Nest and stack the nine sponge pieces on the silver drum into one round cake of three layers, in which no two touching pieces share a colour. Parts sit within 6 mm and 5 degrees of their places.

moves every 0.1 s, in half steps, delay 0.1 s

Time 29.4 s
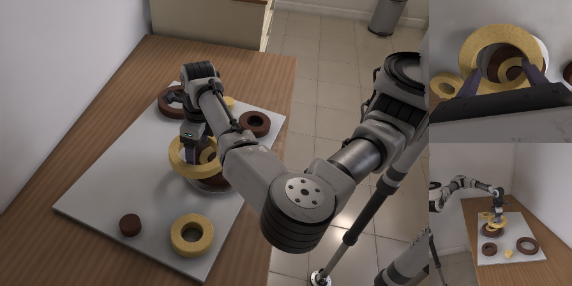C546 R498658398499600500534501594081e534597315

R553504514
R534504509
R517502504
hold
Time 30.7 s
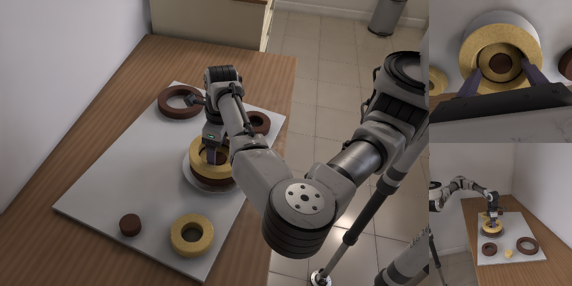C546 R509662401500600500534500594081e534599314

hold
R500500500500500500490
hold
hold
hold
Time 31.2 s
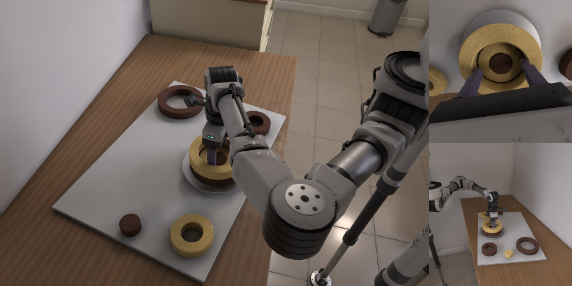C546 R509663400500600500534500594072e534600314

hold
hold
R500488500
R501474502
R506464510
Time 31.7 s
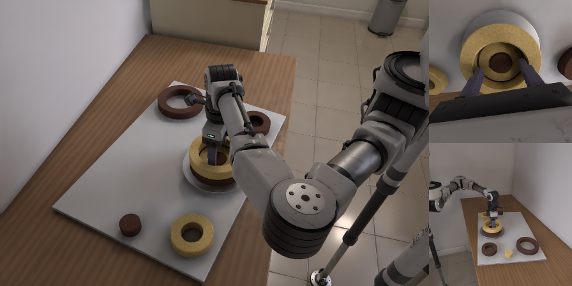C546 R509661401500600500534500594071e534599314

R514458522
R530462545e476472529
R548472565500500500460e461472548
R556486578500500500460e452480563
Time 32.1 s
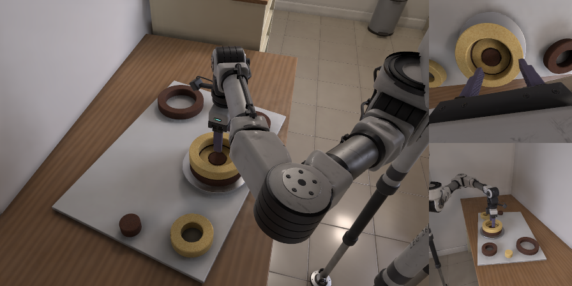C546 R515652409500600500534500594071e529593320

R559498583500500500460e448488575
R560510585e447496581
R560518585e449500588
R555532581e453508591
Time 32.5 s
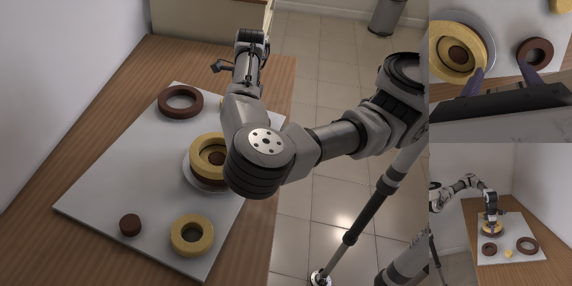C546 R526653425499600500534501594071e521591333

R550542572e461514588
R540546560e470518573
R530544545502500499460
R520532528502500499467
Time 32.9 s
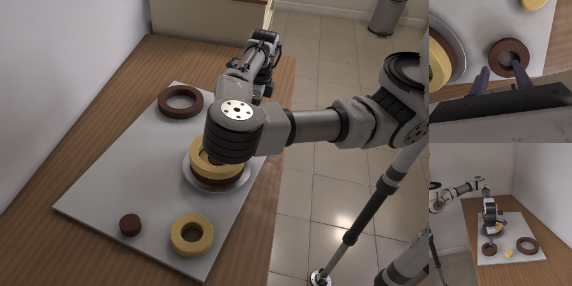C546 R536662440500600499534501594040e512594352

R511522514
R504510507
hold
R500500500
